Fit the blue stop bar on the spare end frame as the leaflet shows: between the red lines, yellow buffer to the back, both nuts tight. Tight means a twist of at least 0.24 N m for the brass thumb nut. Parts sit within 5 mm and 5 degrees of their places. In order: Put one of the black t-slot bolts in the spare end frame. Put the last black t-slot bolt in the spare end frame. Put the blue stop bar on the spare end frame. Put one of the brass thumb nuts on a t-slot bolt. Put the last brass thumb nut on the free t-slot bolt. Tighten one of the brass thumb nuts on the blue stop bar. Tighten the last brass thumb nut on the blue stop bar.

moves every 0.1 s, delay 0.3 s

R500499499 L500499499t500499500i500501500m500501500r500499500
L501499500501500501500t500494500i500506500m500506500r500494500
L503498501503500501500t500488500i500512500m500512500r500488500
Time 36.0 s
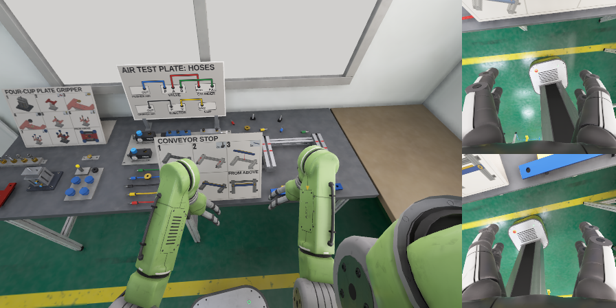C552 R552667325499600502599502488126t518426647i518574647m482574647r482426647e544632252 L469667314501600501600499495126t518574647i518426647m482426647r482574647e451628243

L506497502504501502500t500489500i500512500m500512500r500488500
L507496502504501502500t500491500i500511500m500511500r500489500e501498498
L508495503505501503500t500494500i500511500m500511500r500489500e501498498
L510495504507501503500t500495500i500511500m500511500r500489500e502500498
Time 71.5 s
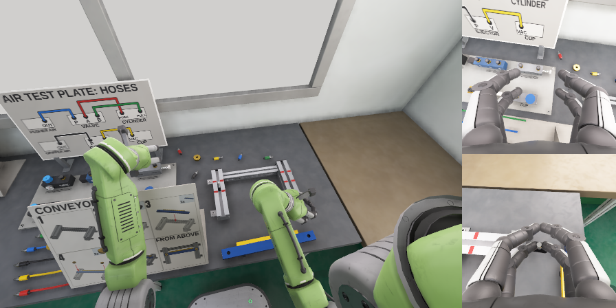C551 R565669323568571518525500403000t518496646i518508646m482511647r482490647e549641241 L426632350481576562596500529060t518538646i518462647m482462647r482538647e445632252

R499499502500498500500
R498499505500495500500
R498499507500494500500
R498499507500495500500
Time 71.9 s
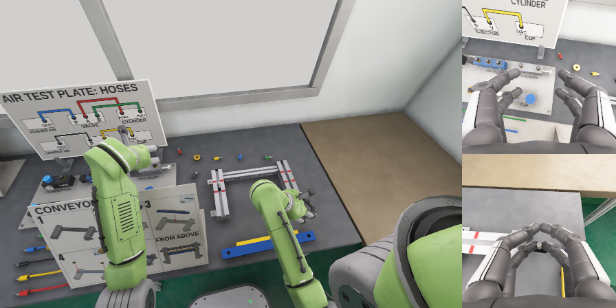C552 R565669323568571518526500403000t518496646i518508646m482511647r482490647e549641241 L426632350481576562596500529060t518538646i518462647m482462647r482538647e445632252

R498499508t500502499
R498499508
R498499509
R499499509
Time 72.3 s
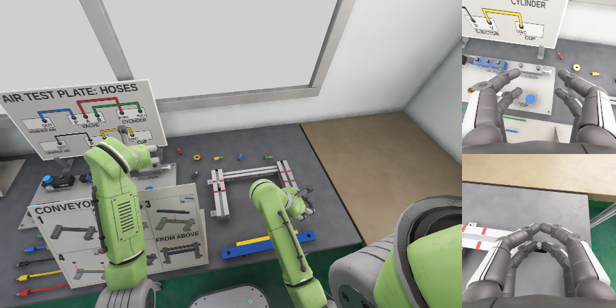C552 R564669326567571522532499405000t518496646i518508646m482511647r482490647e549641242 L426632350481576562596500529060t518538646i518462647m482462647r482538647e445632252

R498499509
R498500509
R498499512
R497499517
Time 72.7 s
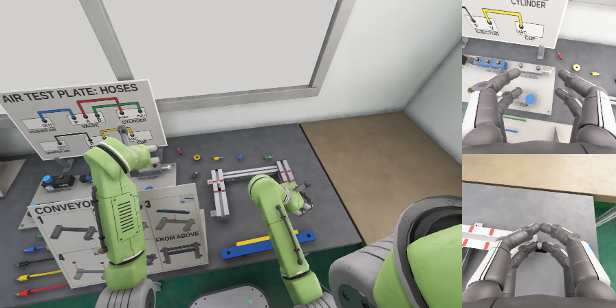C551 R563669330567571522533499405000t518495646i518508646m482511647r482490647e547642245 L426632350481576562596500529060t518538646i518462647m482462647r482538647e445632252

R496499524
R495500529
R494499533
R494499534
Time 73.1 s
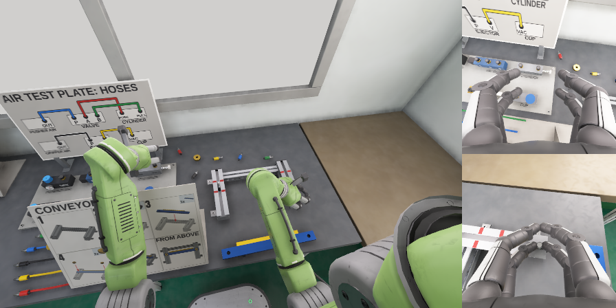C551 R562669337567571522532499405000t518495646i518508646m482511647r482490647e545642251 L426632350481576562596500529060t518538646i518462647m482462647r482538647e445632252

R494499533
R494499532
R495499527
R496499520
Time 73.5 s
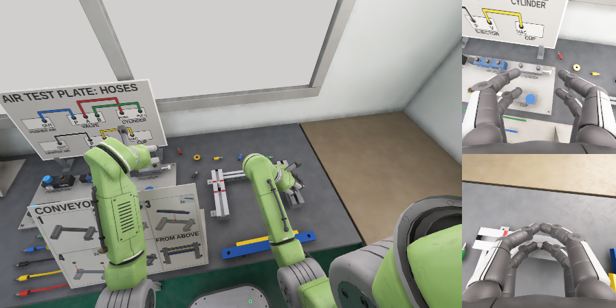C552 R560669350567571522532499405000t518495646i518508646m482511647r482490647e541642263 L426632350481576562596500529060t518538646i518462647m482462647r482538647e445632251

R498499510
R499499503
hold
hold
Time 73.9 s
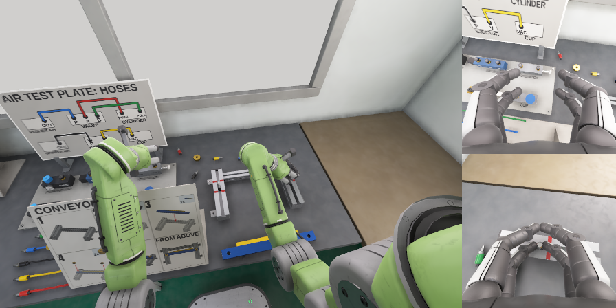C552 R558669361567571522532499405000t518495646i518508646m482511647r482490647e538640274 L426632350481576562596500529060t518538646i518462647m482462647r482538647e445632251

hold
hold
R500499499t500500499i500499499m500495498r500504498 L508497502501499497500
Rt500488501i500509501m500505500r500494500 L517493505502497494500
Rt500476501i500521501m500516500r500482500 L528491507502495491500
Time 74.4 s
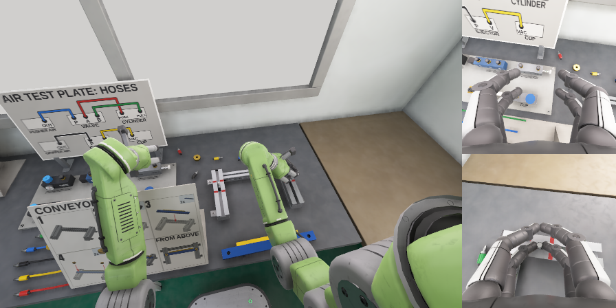C552 R558669361567571523533499405000t518495646i518508646m482511647r482490647e538640275 L426632350481576562596500529060t518538646i518462647m482462647r482538647e445632251

R500498499t500474501i500523501m500520500r500479500 L536490508502494488500
R500491499 L545490508502493485500
R501484499501499501500t500493499 L551492506501493483500
R504478499501496504500 L554494503500492483500
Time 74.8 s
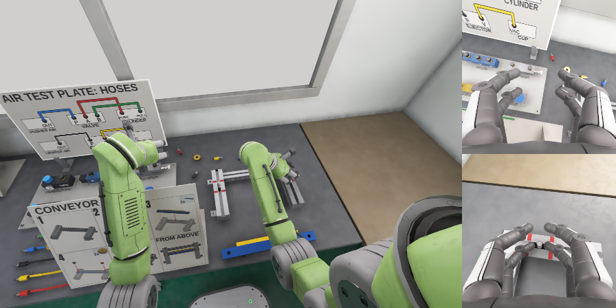C552 R558669361567571523533499405034t518474647i518525647m482524647r482476647e538640274 L436629353486576563593488535060t518538646i518462647m482462647r482538647e447631255

R509475498500493506500t500501500 L555497500498492483500
R518474497499490509500t500501500 L556500496496492483500
R527474498498487510500i500499500 L556503493495491483500
R536474498498484509500 L554506489494491484500
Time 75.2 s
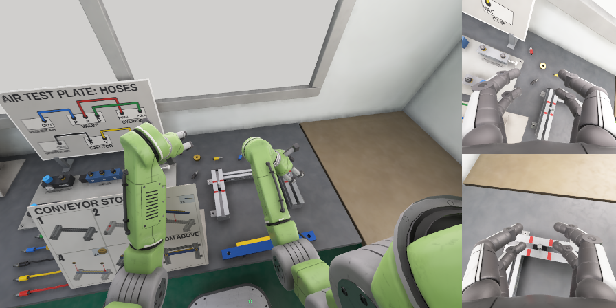C552 R559662361563573526536502407049t518467647i518532647m482532647r482468647e538639274 L455627355496578562585470544060t518538646i518462647m482462647r482538647e451630258

R540476498498483507500 L552508486493491485500
R542478497499482505500 L550511483491491486500
R542479497500482503500 L548513481490490487500
R542480496500482501500 L546516478489489489500
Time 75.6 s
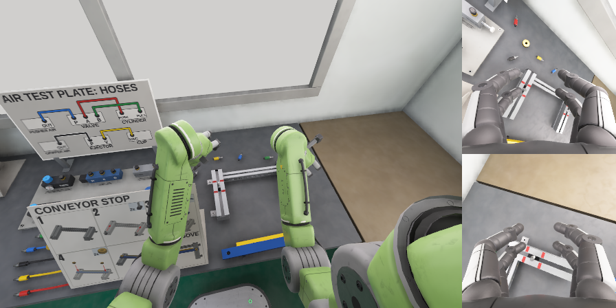C552 R570652361547581534553505416048t518468647i518532647m482532647r482468647e543638271 L478629352506582557569456557060t518538646i518462647m482462647r482538647e456629261

R541481497501481500500 L544517475488489490500
R539482497502481498500 L542519473488488491500
R538483497502482497500 L539520471487487492500
R537484497502482495500 L535522469487487494500
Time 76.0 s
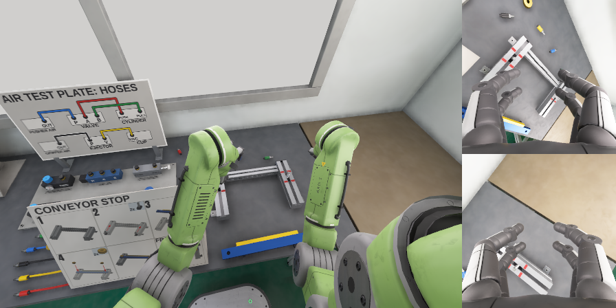C552 R587644360533583544573507432047t518468647i518532647m482532647r482468647e549636271 L498635344513588546551455573060t518538646i518462647m482462647r482538647e462628262

R535484497503483495500 L532523467487487495500
R529486497504485495500 L529523466487486497500
R524486497504487495500 L526523466487486498500
R519490497503489495500 L522525465488485499500
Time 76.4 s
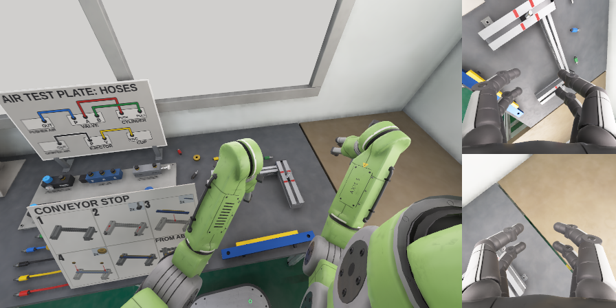C552 R604637360523580555590504457047t518468647i518532647m482532647r482468647e557633273 L515645330514594530530467590060t518538646i518462647m482462647r482538647e468629260

R513492498502492496500 L519525465488485501500
R506495499e504500501 L516525464488485502500e505498491
R502497499e503502504 L514524465489485503500e503495490
Re502502502 L510523467491485504500
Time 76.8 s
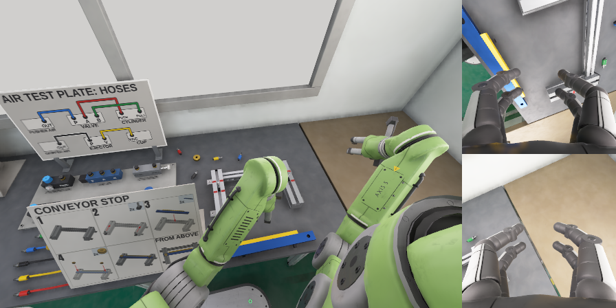C552 R612633360518577561596501471047t518468647i518532647m482532647r482468647e561632274 L524654317511598518511481597060t518538646i518462647m482462647r482538647e471631258

L507521470492487504500
L505515476494490503500
L503511482496492502500
L501506490498495501500
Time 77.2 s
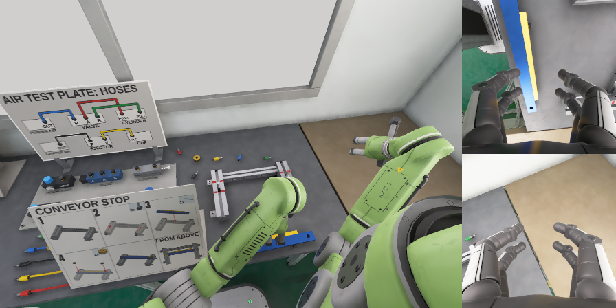C552 R613633360518576562596500473047t518468647i518532647m482532647r482468647e563633275 L530665303503600505490495599060t518538646i518462647m482462647r482538647e473631254

hold
L499500498499500500500
Le500490500
hold
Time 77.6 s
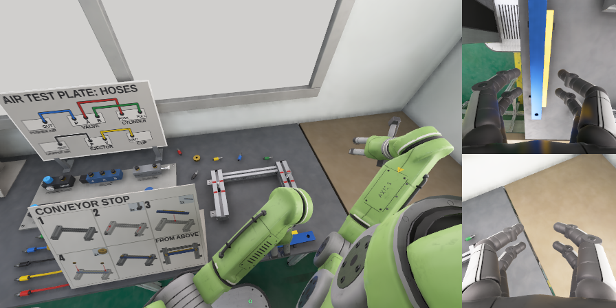C552 R613633360518576562596500473047t518468647i518532647m482532647r482468647e563633275 L531670297500600501481499598060t518538646i518462647m482462647r482538647e473632252

hold
hold
hold
hold
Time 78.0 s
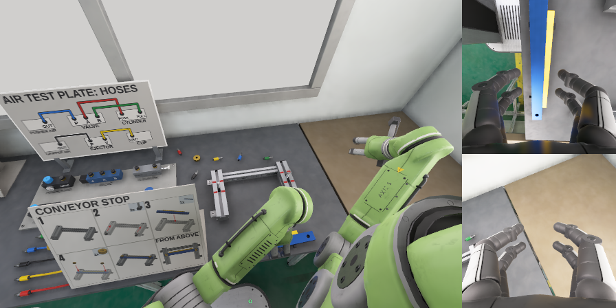C552 R613633360518576562596500473047t518468647i518532647m482532647r482468647e563633275 L531670297499600500481500598060t518538646i518462647m482462647r482538647e473631252

R498499499 L499499499
L498499499
Le500495500
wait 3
L499507500
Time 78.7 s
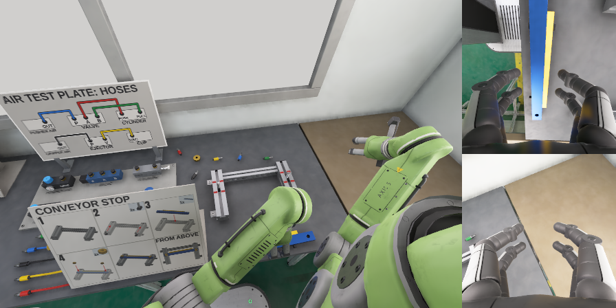C552 R613633360518576562596500473047t518468647i518532647m482532647r482468647e563633275 L531670297500600500481500598060t518538646i518462647m482462647r482538647e473631252

L499515501
L499520501500501500500
L499521500
L499521499
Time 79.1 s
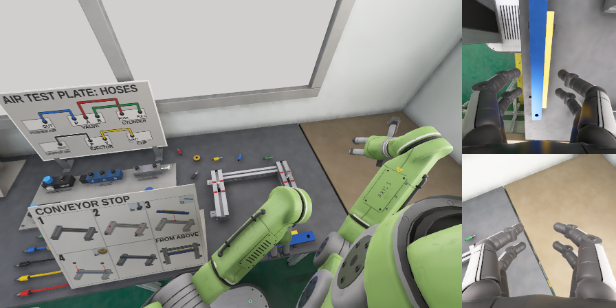C552 R613633360518576562596500473047t518468647i518532647m482532647r482468647e563633275 L530672297499600500481500598060t518538646i518462647m482462647r482538647e473632252

L499518499
L499511499
hold
hold
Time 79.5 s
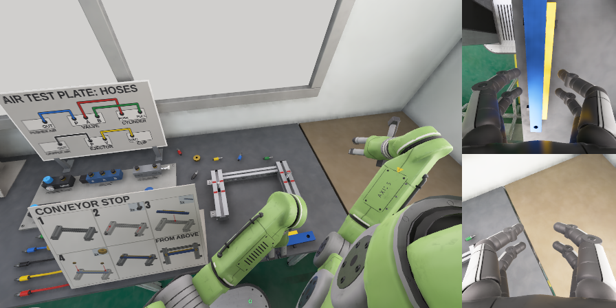C552 R613633360518576562596500473047t518468647i518532647m482532647r482468647e563633275 L530679298499600499482500598060t518538646i518462647m482462647r482538647e472635251

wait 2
L500500498t500495500i500505499m500505500r500495500
L500501498500499500500
Lt500495500i500505500m500505500r500495500
Lt500495500i500505500m500505500r500495500
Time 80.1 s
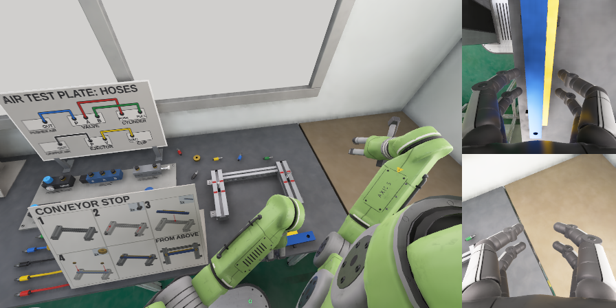C552 R613633360518576562596500473047t518468647i518532647m482532647r482468647e563633275 L530682298499600500482500598060t518538646i518462647m482462647r482538647e472636251

Lt500495500i500505500m500505500r500495500
Lt500495500i500505500m500505500r500495500
Lt500495500i500505500m500505500r500495500
Lt500498500i500505500m500505500r500495500
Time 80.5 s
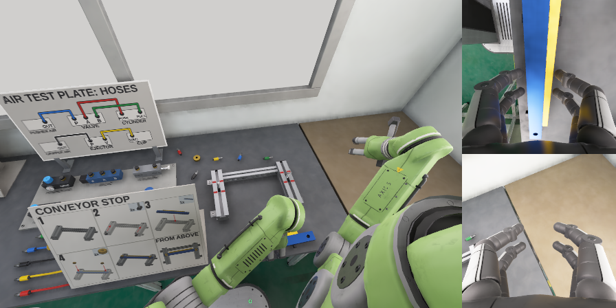C552 R613633360518576562596500473047t518468647i518532647m482532647r482468647e563633275 L531683298499600500481500598048t518532646i518468647m482468647r482532647e472636251

Lt500501500i500500501m500505500r500499500
Lt500489497i500514496m500515496r500485496
L499498499t500478492i500529488m500529488r500470488
L499496499t500470487i500540480m500540480r500459480
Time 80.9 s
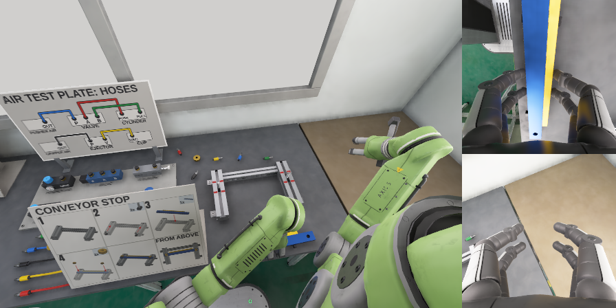C552 R613633360518576562596500473047t518468647i518532647m482532647r482468647e563633275 L531683298499600500481500598040t518528647i518472647m482473647r482528647e472636251

L500488500t500471488i500539481
L500480501501501500500
L498473508501502500500
L496468517500502500500
L494466531
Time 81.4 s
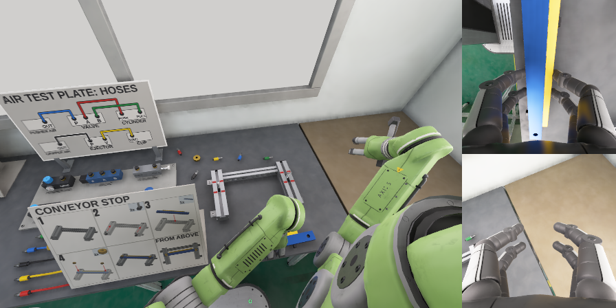C552 R613633360518576562596500473047t518468647i518532647m482532647r482468647e563633275 L530681298499600500481500598035t518526646i518474646m482475646r482526646e472636251

L493468542
L491474549500499500500
L491478552
L490483553
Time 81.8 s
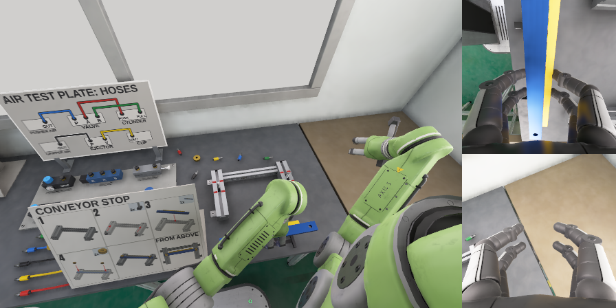C551 R613633360518576562596500473047t518468647i518532647m482532647r482468647e563633275 L529669305500600500483500599035t518526646i518474646m482475646r482526646e474629256

L490486553501499500500
L489491553
L490496552
L491502546501501499500
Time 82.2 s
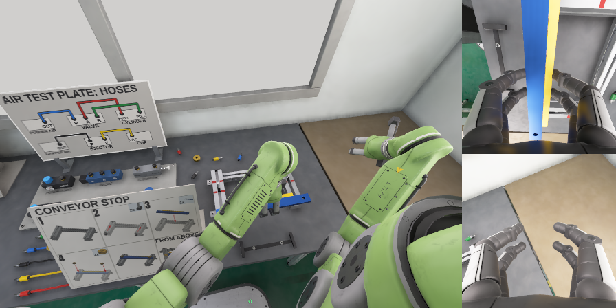C552 R613633360518576562596500473047t518468647i518532647m482532647r482468647e563633274 L526661326499600499482501598035t518526646i518474646m482475646r482526646e479620269

L493507539
L495512525502502499500
L497514513
L499510503
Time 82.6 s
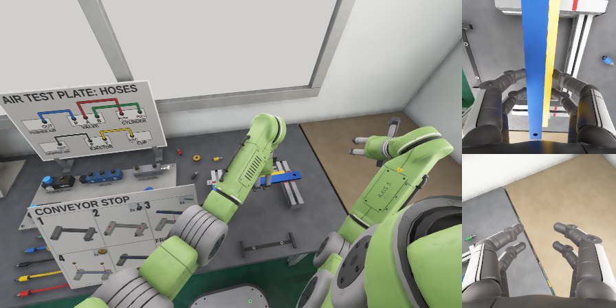C552 R613633360518576562596500472047t518468647i518532647m482532647r482468647e563633274 L522660348499600499482501598035t518526646i518474646m482475646r482526646e481612284

L500503500501501500500
hold
hold
L499498498
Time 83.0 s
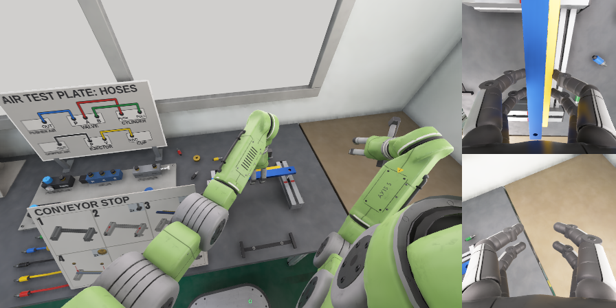C552 R613633359518576562596500473047t518468647i518532647m482532647r482468647e563633274 L520665355500600499484501599035t518526646i518474646m482475646r482526646e481611289

L499498498
hold
hold
L499500499
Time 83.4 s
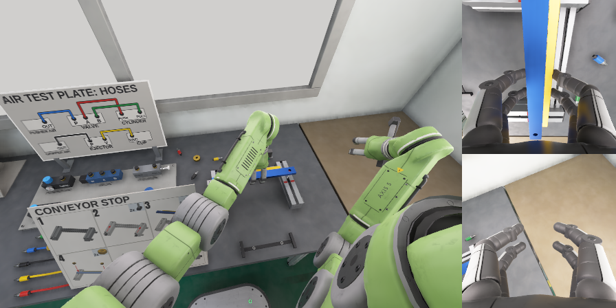C552 R613633359518576562596500473047t518468647i518532647m482532647r482468647e563633274 L520665355499600500485500599035t518526646i518474646m482475646r482526646e481611289

L499502499
L499503498
L499504498
L499504498
L499505499
